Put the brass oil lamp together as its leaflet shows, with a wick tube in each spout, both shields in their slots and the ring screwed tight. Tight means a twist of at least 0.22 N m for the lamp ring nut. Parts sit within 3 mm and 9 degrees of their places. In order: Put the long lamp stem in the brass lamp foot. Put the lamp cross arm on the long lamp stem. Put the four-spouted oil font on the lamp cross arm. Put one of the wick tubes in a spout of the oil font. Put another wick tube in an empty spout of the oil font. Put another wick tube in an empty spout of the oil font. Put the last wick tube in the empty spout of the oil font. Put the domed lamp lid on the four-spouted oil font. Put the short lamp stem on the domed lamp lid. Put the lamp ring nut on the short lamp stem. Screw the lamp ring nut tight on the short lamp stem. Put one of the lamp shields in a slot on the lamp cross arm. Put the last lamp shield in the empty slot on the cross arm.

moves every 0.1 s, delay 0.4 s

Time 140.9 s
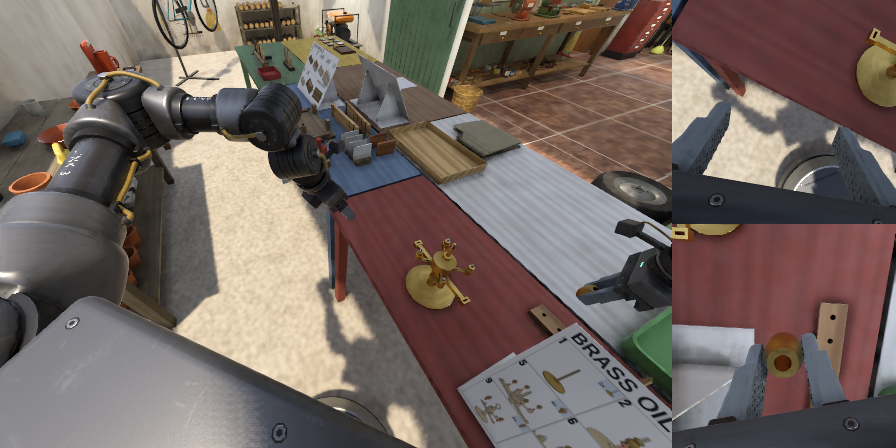C549 R626620312484597517575501566029e652544240 L501612365538587531563500422084e415546351

R447492530499492499500
R445498526499492498500
R446504523499493498500
R448508519499493498500
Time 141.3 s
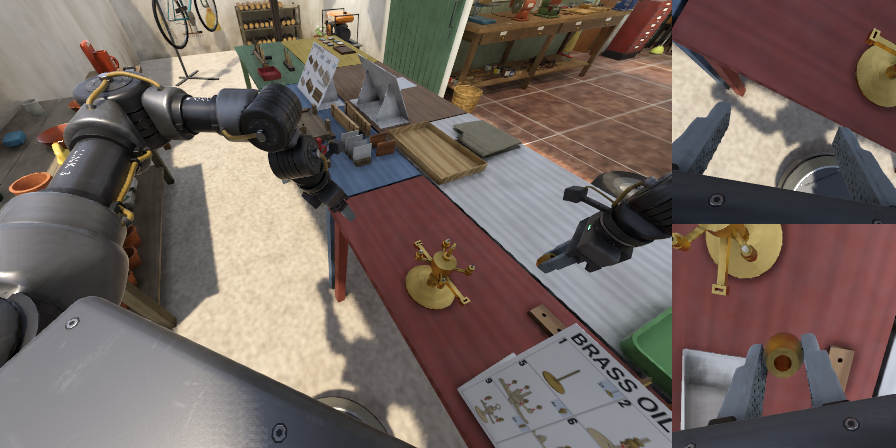C549 R608614327483597515568501573029e644537258 L501612365538587531563500422084e415546351

R453510516499494498500
R458510513499495498500
R469507509500496499500
R484503505500498500500
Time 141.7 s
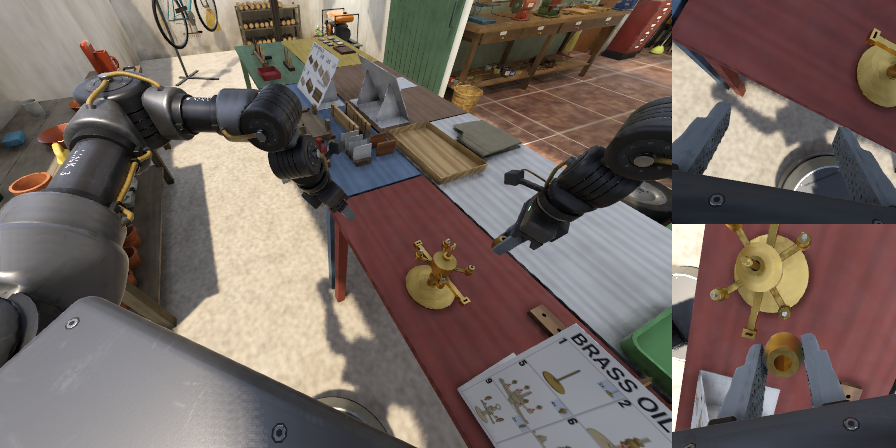C549 R587614336484598511561501580029e632535276 L501612365538587531563500422084e415546351

R496500501
hold
hold
hold
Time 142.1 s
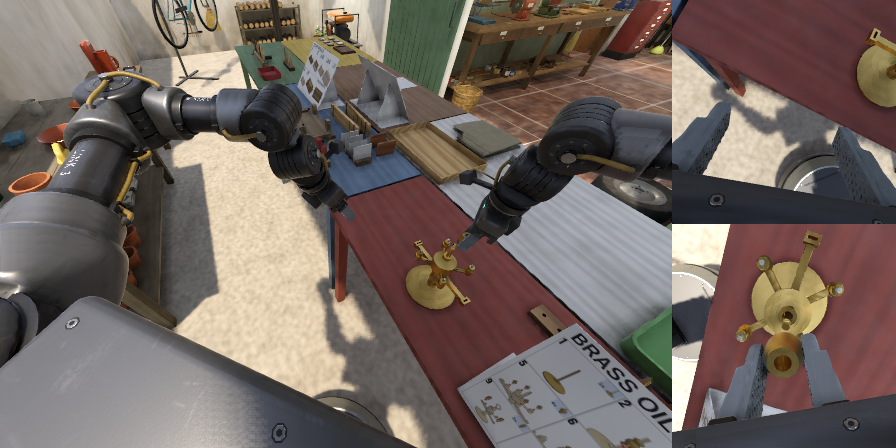C549 R573617341486599509555500583029e620537287 L501612365538587531563500422084e415546351

hold
R499499501
R498499502
R497500503
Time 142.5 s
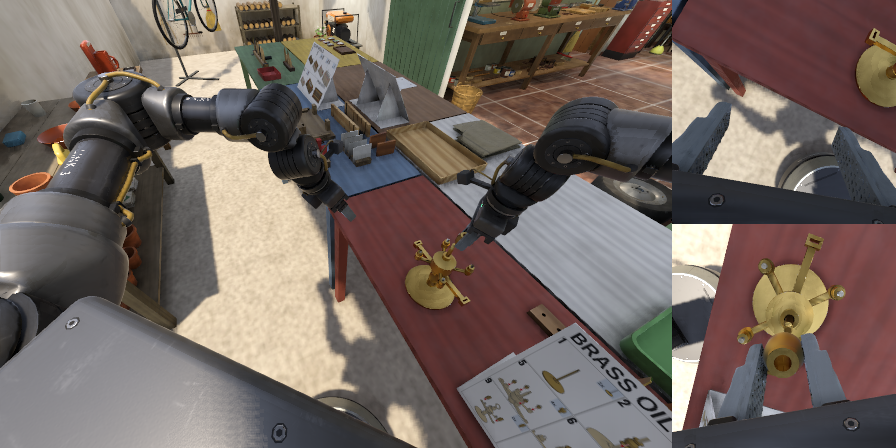C549 R572617341485598509555500583029e619537288 L501612365538587531562500422084e414546351

R497500504
R497500504
R497499504
R498500503
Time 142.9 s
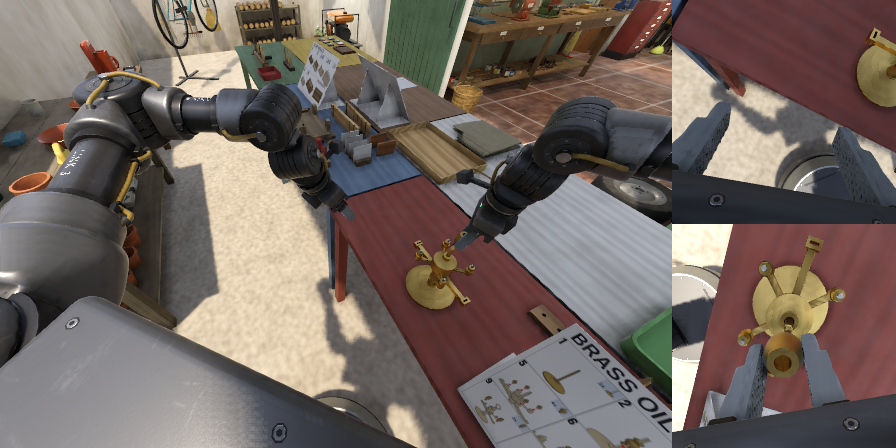C549 R572617342485598509555500583029e619537288 L501612365538587531563500422084e415546351

R499502502
R500505500
R500506500
R501506500
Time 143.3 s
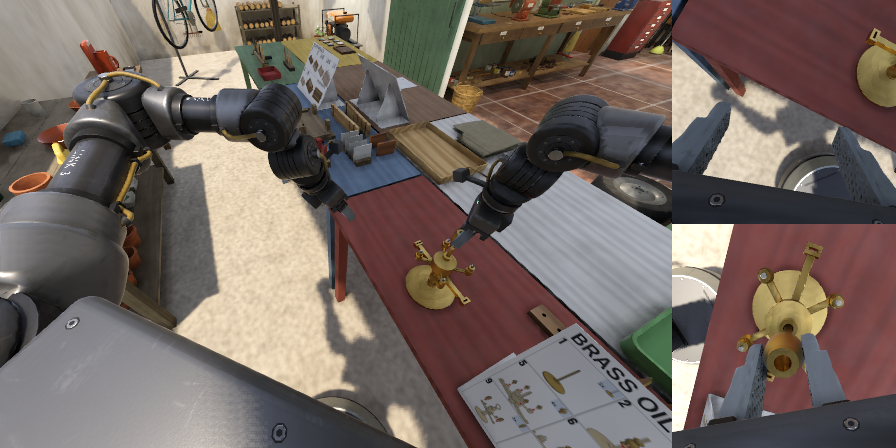C549 R571617343485599509555500583029e617537290 L501612365538587531563500422084e415546351

R501505500
R500506499
R500506499
R499506499
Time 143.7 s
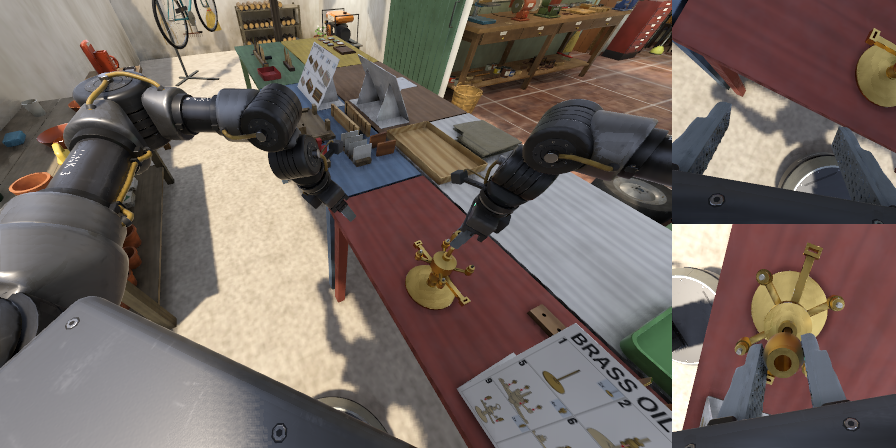C549 R571619344485598509555500583029e617538290 L501612365538587531563500422084e415546351

R499505500
R499505500e498499501
R500504500
R500504499
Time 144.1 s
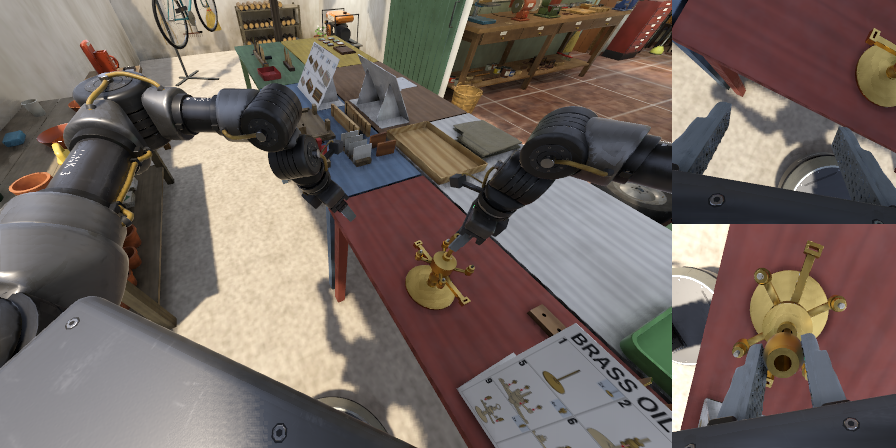C549 R571622344485599509555500583029e617540290 L501612365538587531563500422084e415546351

R500505500
R500506500
R500506500
R499506500
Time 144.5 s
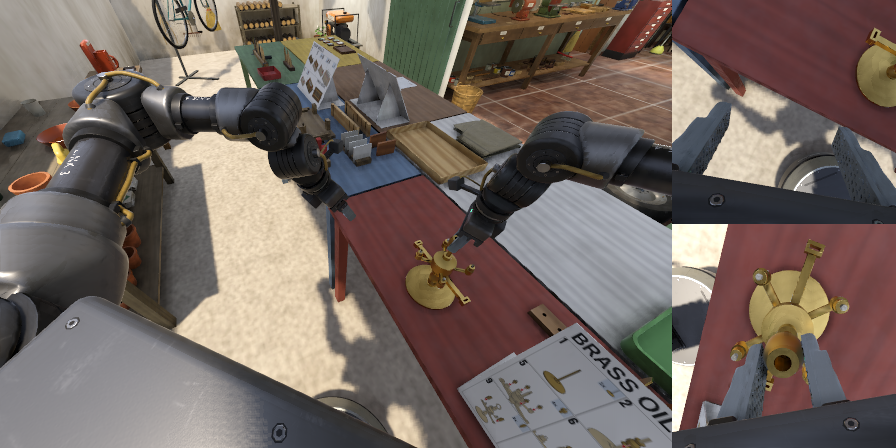C549 R570623344485599509555500583029e616539291 L501612365538587531563500422084e415545351

R500505500
R500505500
R500505500
R500506500
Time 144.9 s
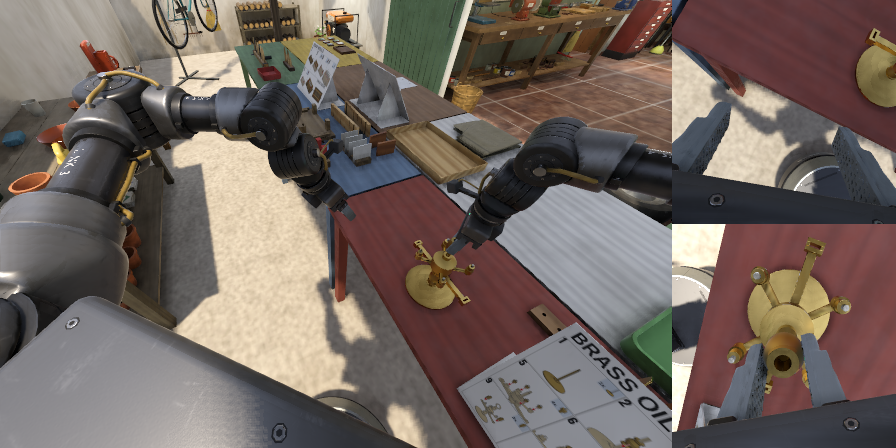C549 R571626344486599509555500583029e616541291 L501612365538587531563500422084e414545351

R500506500
R500506500
R499506500
R499505500
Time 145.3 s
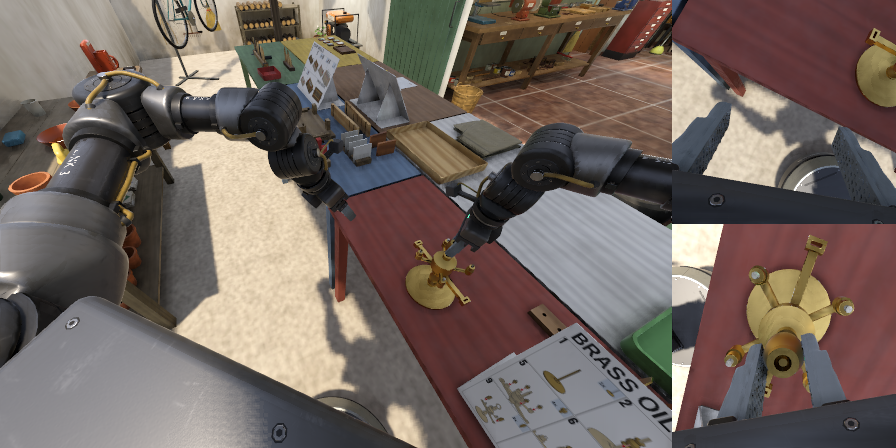C549 R571628344485599509555500583029e616542291 L501612365538587531563500422084e415545351

R499506500
hold
R500502500
R500501500
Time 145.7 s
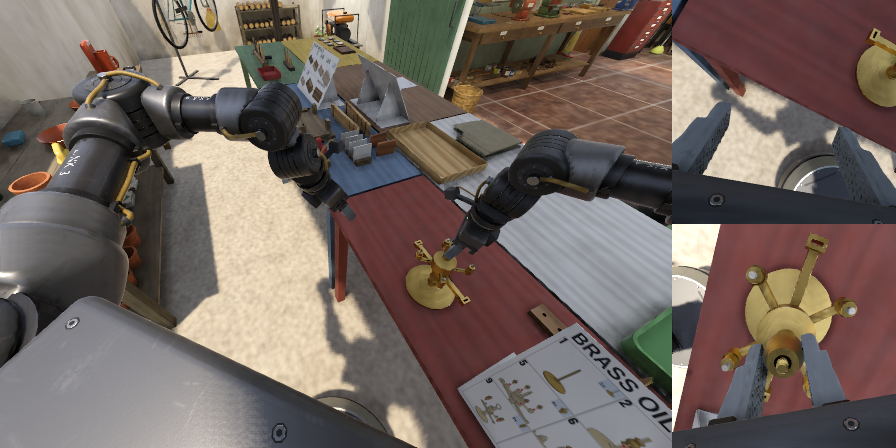C549 R571631344486599509555500583029e616544291 L501612365538587531563500422084e415545351

hold
hold
R500502500500500500524
hold
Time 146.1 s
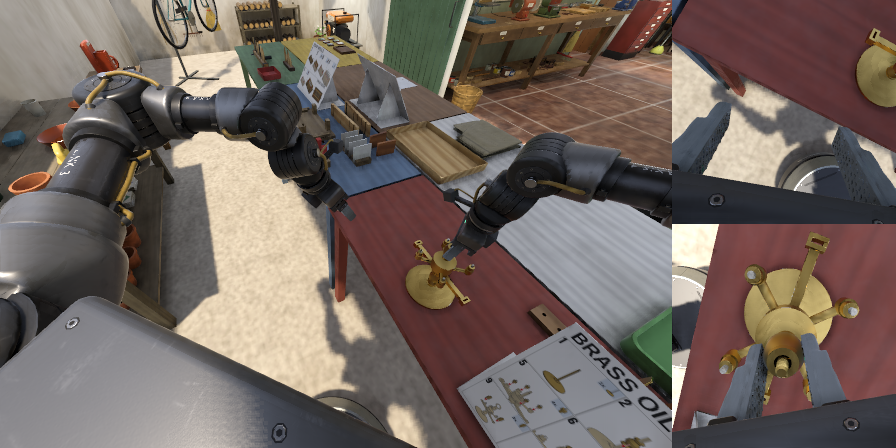C549 R571632344485598509555500583029e616545292 L501612365538587531563500422084e415545351

hold
hold
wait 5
R500499500
R500497499
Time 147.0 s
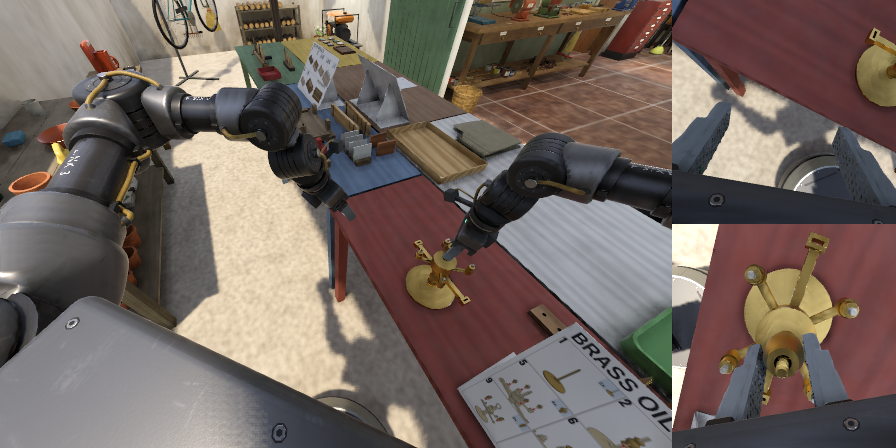C549 R571632344486598510555500583031e616545292 L501612365538587531563500422084e415545351

R502486499
R506474498
R515469495504501498500
R525474491508503495500
R541485485513505492500
